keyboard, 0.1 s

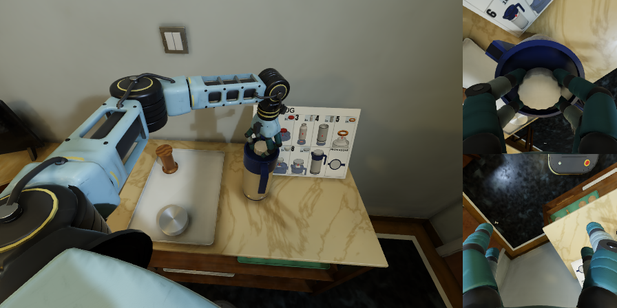R 425 318 10, 0 100 0, -83 0 56, 112, tips 19 -66 131, 19 66 131, -19 66 131, -19 -66 131. L 100 479 459, 0 100 0, 68 0 -73, 31, tips 19 23 130, 19 -24 130, -19 -24 130, -19 23 131. Base. Head 34 48. Camera 736, 0 74 67, 100 0 0

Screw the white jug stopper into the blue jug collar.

L> s1 e2 x15
